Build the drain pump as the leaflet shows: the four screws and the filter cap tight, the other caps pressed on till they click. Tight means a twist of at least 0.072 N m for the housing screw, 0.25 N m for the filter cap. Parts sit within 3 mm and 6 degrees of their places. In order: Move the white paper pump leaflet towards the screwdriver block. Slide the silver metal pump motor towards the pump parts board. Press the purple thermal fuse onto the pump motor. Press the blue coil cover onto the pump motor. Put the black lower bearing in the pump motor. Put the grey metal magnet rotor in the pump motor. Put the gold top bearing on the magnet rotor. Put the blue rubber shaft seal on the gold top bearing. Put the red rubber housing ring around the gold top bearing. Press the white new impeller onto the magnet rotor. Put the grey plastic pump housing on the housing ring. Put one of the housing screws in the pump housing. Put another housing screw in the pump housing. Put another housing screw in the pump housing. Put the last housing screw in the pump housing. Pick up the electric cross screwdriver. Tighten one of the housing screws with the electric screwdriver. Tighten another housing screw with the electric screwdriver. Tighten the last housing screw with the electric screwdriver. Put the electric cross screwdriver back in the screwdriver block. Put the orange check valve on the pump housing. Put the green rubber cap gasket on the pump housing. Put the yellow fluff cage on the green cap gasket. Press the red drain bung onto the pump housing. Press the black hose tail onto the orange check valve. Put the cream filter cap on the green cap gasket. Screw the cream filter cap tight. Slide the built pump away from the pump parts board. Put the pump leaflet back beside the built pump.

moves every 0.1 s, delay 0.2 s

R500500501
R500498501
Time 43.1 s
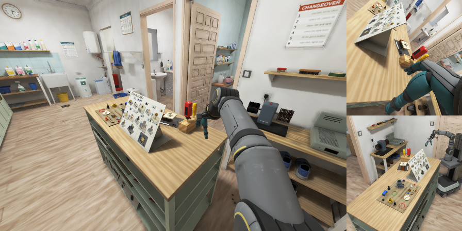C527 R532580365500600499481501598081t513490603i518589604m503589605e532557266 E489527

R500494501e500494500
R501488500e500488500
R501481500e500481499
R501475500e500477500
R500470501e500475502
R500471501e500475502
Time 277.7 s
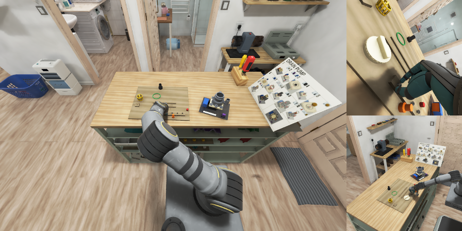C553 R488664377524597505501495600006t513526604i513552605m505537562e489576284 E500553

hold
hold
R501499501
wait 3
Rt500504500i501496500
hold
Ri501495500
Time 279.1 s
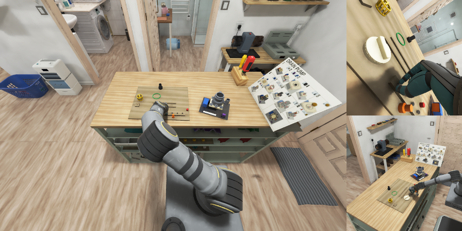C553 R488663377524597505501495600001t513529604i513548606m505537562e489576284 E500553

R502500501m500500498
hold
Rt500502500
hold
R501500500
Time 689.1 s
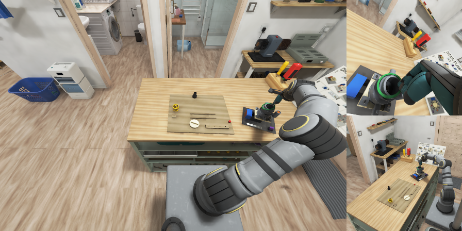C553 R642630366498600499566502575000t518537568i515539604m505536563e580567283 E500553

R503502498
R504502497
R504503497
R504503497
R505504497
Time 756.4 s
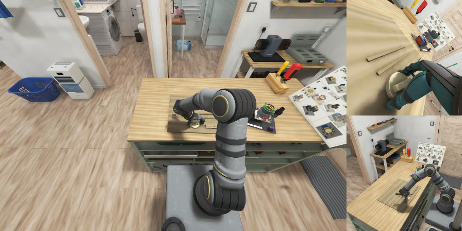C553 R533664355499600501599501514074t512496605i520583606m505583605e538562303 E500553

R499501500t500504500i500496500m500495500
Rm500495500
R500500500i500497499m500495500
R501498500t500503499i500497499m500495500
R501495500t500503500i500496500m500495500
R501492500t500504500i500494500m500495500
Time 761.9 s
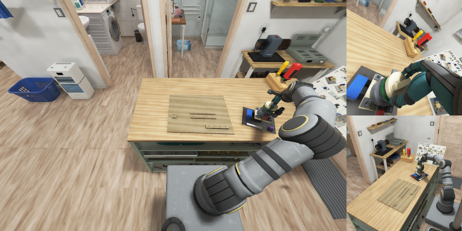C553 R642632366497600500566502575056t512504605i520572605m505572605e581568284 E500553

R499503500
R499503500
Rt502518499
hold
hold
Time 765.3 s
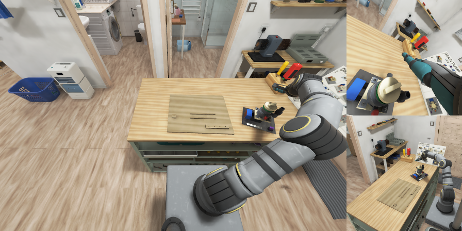C553 R642623366496600500566503575026t553583564i522617585m504625590e580568283 E500553

Rt489478510i492442523m500426503
Rt479468506i496434512m502423472
Rt473465496i499454502m502451459
Rt480475493i501478497m502484470
Rt488485495i500495499
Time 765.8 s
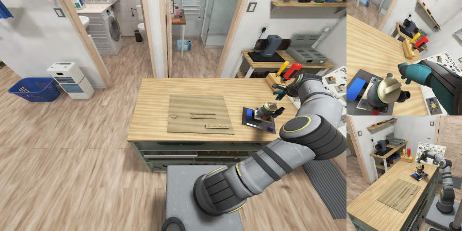C553 R642623366496600500566503575000t535559574i513556608m504543582e580568283 E500553

Rt494493498i501497499
R500501502t497498498
R501504508500500499500t498499499i500497499m500500499
R502510513500500498500t499499499
R502517513i500499500
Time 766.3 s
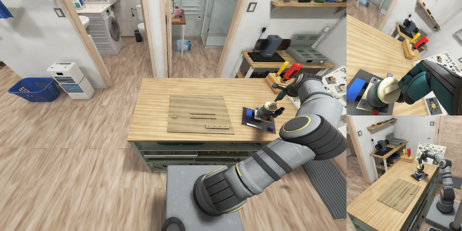C553 R642624367496600500566503575000t519538568i515541605m505536563e580568283 E500553

R501522509500500498500
R505518501
R509510494
R511503488
R509500485
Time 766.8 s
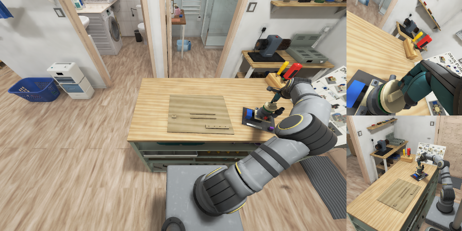C553 R643631370498600500566501575000t518537567i514540605m505536562e582571287 E500553

R504500482
R499500481
R492500483
R487500486
R483501491i500496499
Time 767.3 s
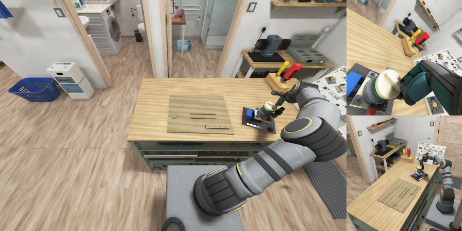C553 R645631364499600500567501575000t518537567i514542605m505536562e582569283 E500553

R481501496
R482501503i501495498
R483501509
R486501515i501496499
R490501518i500497499
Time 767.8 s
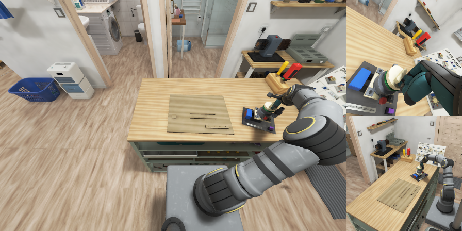C553 R639631361499600500567501574000t518537567i515540604m505536562e578564279 E500553

R497500520
R503500519i500501500
R509500517
R513500513i499504502
R517500508
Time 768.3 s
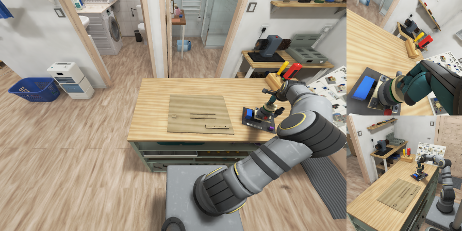C553 R636631368498600500567501575000t518537567i516534602m505536562e578565284 E500553

R519501503i499505502
R519501497i499506502
R517501491
R513500486
R509500483i499505502
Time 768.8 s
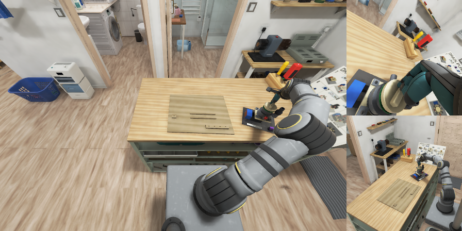C553 R644632370498600500566501575000t518537568i515537603m505536562e582571287 E500553

R503500481i499505502
R497499481i499504501
R491500484
R486500488
R483500493
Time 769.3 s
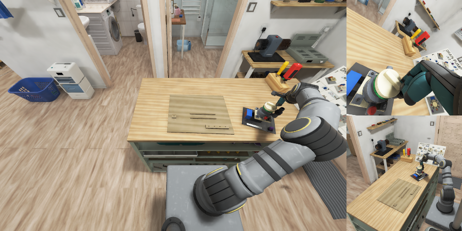C553 R645632363499600500567501575000t518537567i514544606m505536562e582569283 E500553

R481500498i500499500
R481500504i500498500
R482501509i500497499e495497501
R486501514i500498499
R489501517i500499500
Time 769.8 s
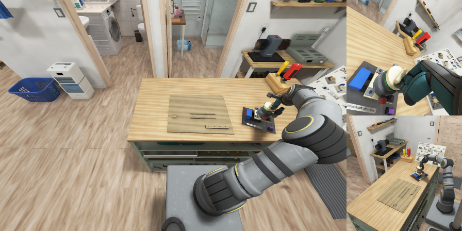C553 R639632361499600500567501575000t518537567i514544606m505536562e577564280 E500553

R494501514i500499500
R497501509i500499500
hold
Ri500501500
hold
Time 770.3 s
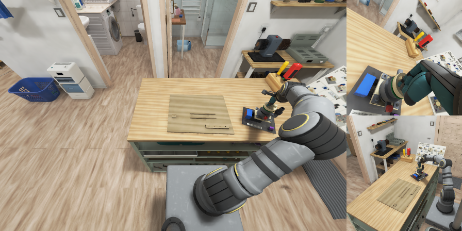C553 R635632366499600500567501575000t518537567i515539604m505536562e577564282 E500553

R500500502
R501500507
R504501512i500501500
R508501515i500501500
R512501513
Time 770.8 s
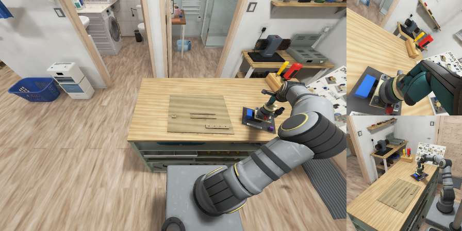C553 R635632367498600500566501575000t518537568i515537603m505536562e577565283 E500553

R515501509i499503501
R517500504
R518500499i499505502
R517500494
R514500489i499505502
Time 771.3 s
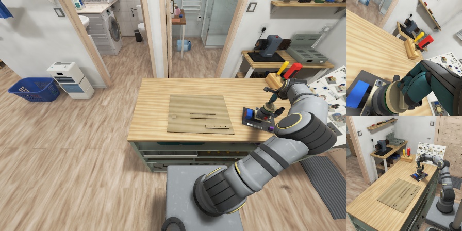C553 R640632371498600500566501575000t518536568i515536603m505536562e581570287 E500553

R511501485i499506502
R506501483i499506502
R501501482i499504501
R495501483
R491502484i499502500
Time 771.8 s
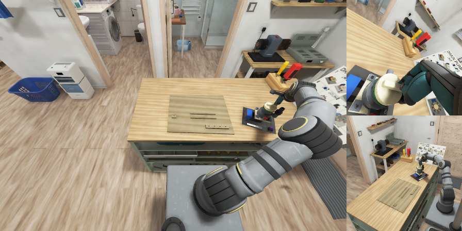C553 R646632366499600500567501575000t518537567i514543606m505536562e583571285 E500553

R486502488i500497499
R482502492i501493498
R480502499i501490497
R479502504i501493498
R482501510
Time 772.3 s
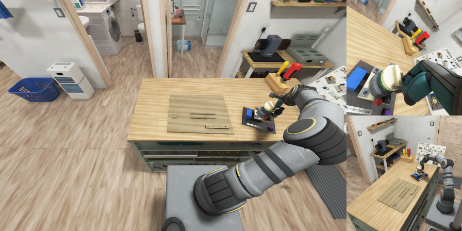C553 R642632361499600500567500575000t518537567i513546606m505536562e579565280 E500553

R485500514i500496499
R489501518
R494501519
R500501518i500501500
R506501517
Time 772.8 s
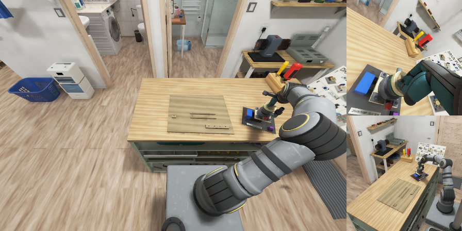C553 R636632364499600500567501575000t518537567i515538604m505536562e577564282 E500553

R511501514i500501500
R515501509i499505502
R518501504
R518501500
R513500499
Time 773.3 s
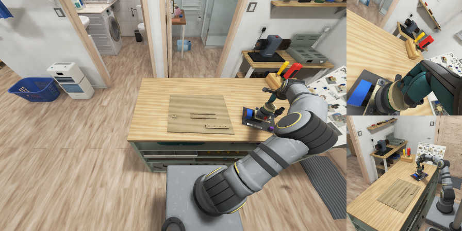C553 R639632371498600500566501575000t518536568i515537603m505536562e580569287 E500553

Ri499504501
hold
R501500500
Ri499504501
R500498500
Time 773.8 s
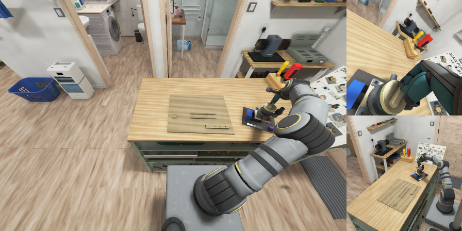C553 R643632371498600500566501575000t518537567i515539604m505536562e582572288 E500553

R498489500
R496480499i499505502
R494475492i499505502
R492477485i499503501
R493486486i500498499
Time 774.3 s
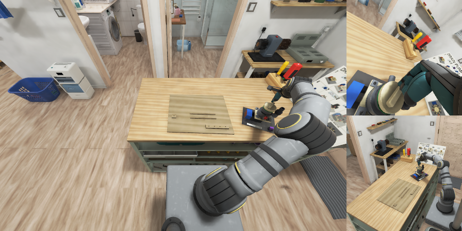C553 R643628371499600500567501575000t518537567i514542605m505536562e581571287 E500553

R496493492i501497499
hold
Ri500498500
hold
Ri500499500
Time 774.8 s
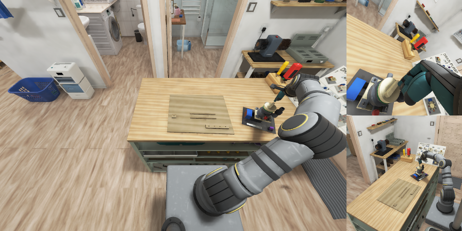C553 R641623366499600500567501575000t518537567i515541605m505536562e578566283 E500553

Rt500500506i499508502m500500503
Rt498494523i499523505m499502518
Rt496475535i502536502m499519535
Rt496456528i504538498m500547537
Ri505527497m501545523
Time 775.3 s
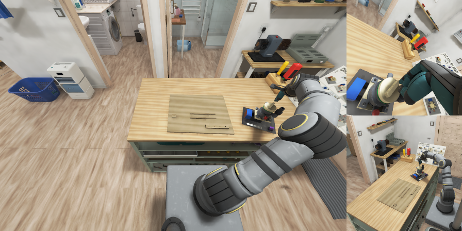C553 R641623366499600500567501575000t517537576i514549607m505536569e578566283 E500553

Rt499476501i504517496m501531507
Rt499490498m501515500
Rt500495499
hold
hold
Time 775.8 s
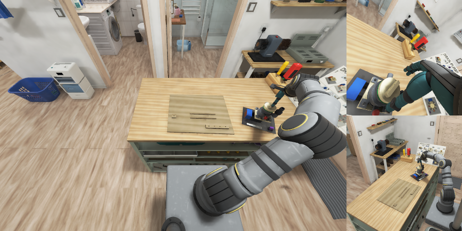C553 R641623366499600500567501575081t513491604i519588604m505587606e578566283 E500553

R500501501500496500500t500506501i501494501m500496500
R501502501500491500500
R501504501500486500500m500496500e515509491
R501504500500482500500t500503501m500499500e517512490
R500505500500480500500t500501500m500497500
R499506500500479500500m500498500
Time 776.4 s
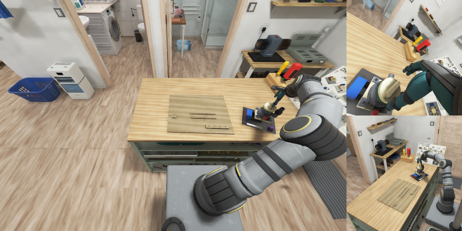C553 R641624367499600499559501580076t513495604i520583605m506585606e581567282 E500553

R500506500500479500500
R501506500500480500500
R501505500500483500500
R500504499500487500500
hold
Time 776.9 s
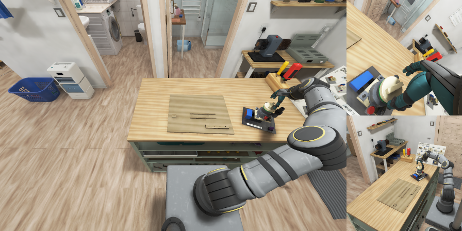C553 R641626367499600499534501594074t513497604i520583605m506583605e588574279 E500553

R500500500
R500500501500499501500
R500500501
hold
hold
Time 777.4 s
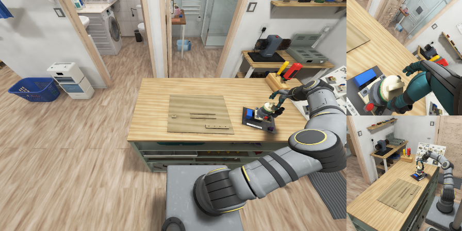C553 R641628367499600499520501598074t513496604i520583605m505583605e590577279 E500553

R499508500
R498516500
R499520500
R500517500
R500511500
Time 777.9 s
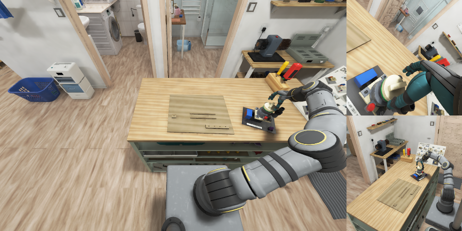C553 R641630367499600499520502598074t513496604i520583605m505583605e591578279 E500553

hold
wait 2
Rt500503500i500497500m500498500
Rt500505500i500495500m500496500
Rt499505500i500495500m500495500
Rt499505500i500495500m500495500
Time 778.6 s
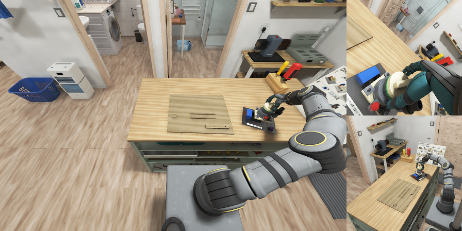C553 R641635367499600499520502598073t513497604i520582605m505583605e591579278 E500553

Rt500505500i500495500m500495500
Rt500505500i500495500m500495500
Rt500505500i499500500m500500499
Rt500506500i499497500m500498499
Rt501517499i499491500m500492499
Rt502528496i499484499m500485498
Rt502530495i499483499m500484498
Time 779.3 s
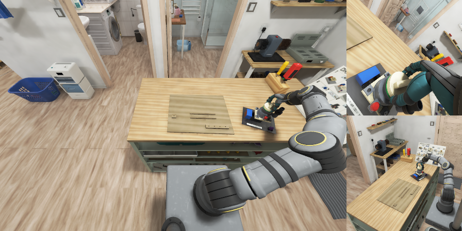C553 R641635367499600499520502598056t512506604i520574605m505576605e591579278 E500553

Rt502531494i499482499m500483498
hold
R499500500
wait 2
R499500501500513500500
R499500501500526500500
R499500501500536499500
R499500501500538499500
R500500500500539500500t505532493
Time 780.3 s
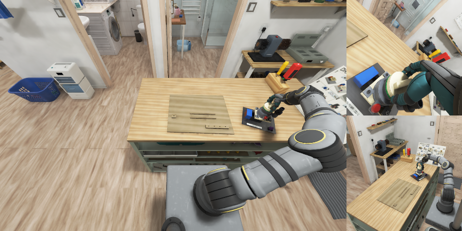C553 R641635367498600499533502594055t511507605i521573605m506575605e589575279 E500553

R500500500500539500500e472486525
R500500500500539500500
R500499501500539499500
R500499501500539499500
R500499501499537499500t507531494m499484497
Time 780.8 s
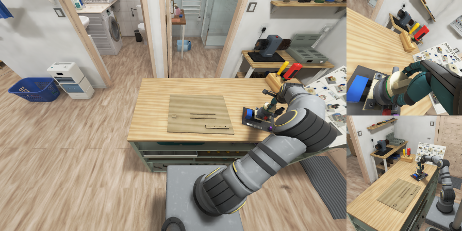C553 R641635366498600500580502561055t511507604i521574605m506575605e576567288 E500553

R500499500499526500500
R500499500500514500500t511531494i496483498
Rt513531494m498483497
Rt515531494i495483498
hold
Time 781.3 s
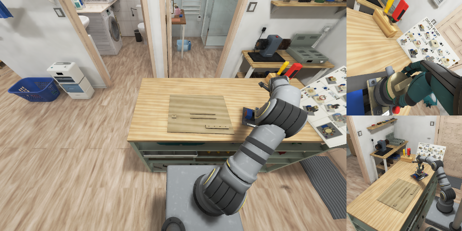C553 R640635366498600501598501521054t506507604i523573606m506575605e570569297 E500553

Rt512524497i497487499m499487498
R500499499t504508500i499496500m500496500
Rt499500500i500501500m500501500
Rt500499500m500501500
R500499500t500499500i500502500m500502500
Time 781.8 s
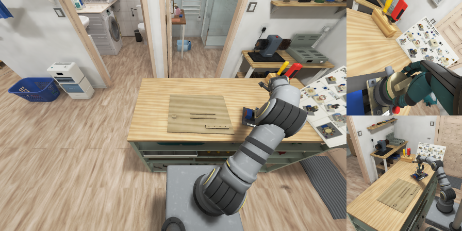C553 R640635366499600501598501519056t506506604i523573605m506575605e570569297 E500553

Rt500498500i500502500m500503500
Rt501494500i499505500m500505500
Rt504489500i498508500m500509500
Rt505493500i498506500m500506500
Rt505498500i498502500m499502500
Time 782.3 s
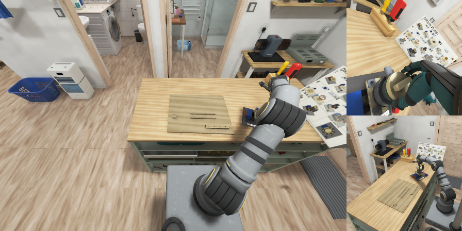C553 R640635366499600501598501518066t506501604i523578605m506580606e570569298 E500553

Rm499497500
Ri499499500
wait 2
R500493500t501500501
R500486500
R500477500
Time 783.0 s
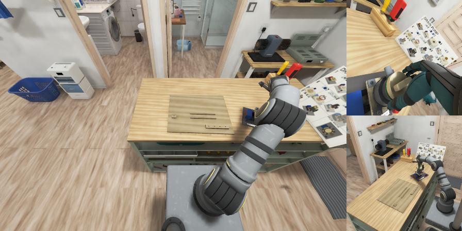C553 R640635366499600501598501518073t512497604i520582605m505582606e570569298 E500553

R500472499t500501500
R500473499
R500478500
R500486501
hold
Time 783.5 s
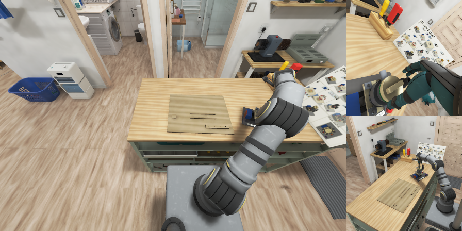C553 R640627366499600501598501518072t512497605i520582605m505582606e569567296 E500553

hold
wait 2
R499500500
hold
R498500500 B500499500
R498500500 B500498500
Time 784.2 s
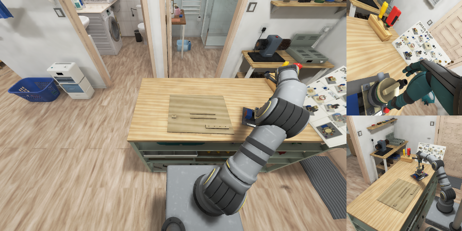C553 R640623366498600501598501518072t512497605i520582605m505582606e569567296 E500553

R497500500 B500497500
R497499500 B500496500
R495499500 B500496500
R495500500 B500496500
R494500500 B500495500
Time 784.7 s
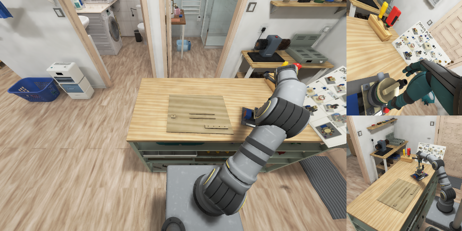C553 R639622366499600501598501518072t512497605i520582605m505582606e568566296 E500553

R494499501 B500495500
R493500501 B500494500
R492500500 B500493500
R492500500 B500493500
R491499500 B500493500
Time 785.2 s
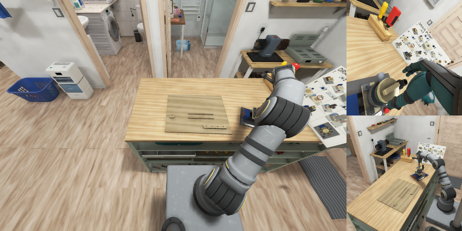C553 R636622366499600501598501518072t512497605i520582605m505582606e567565295 E500553

R489499500 B500492500
R489500500 B500491500
R489500500 B500491500
R489500500 B500490500
R488500500 B500490500
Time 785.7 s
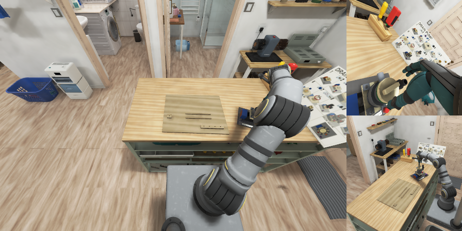C553 R632622366499600501598501518072t512497605i520582605m505582606e564563294 E500553

R488500500 B500489500
R486499501 B500489500
R486500501 B500489500
R485500500 B500488500
R484500500 B500487500
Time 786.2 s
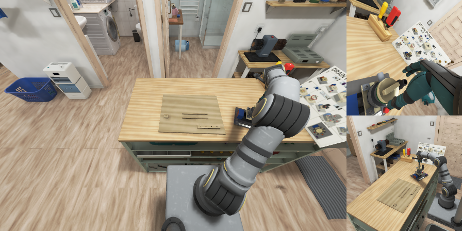C553 R626623366499600501598501518072t512497605i520582605m505582606e561560293 E500553

R485500500 B500487500
R484500500 B500487500
R483499500 B500487500
R483500500 B500486500
R483499500 B500485500
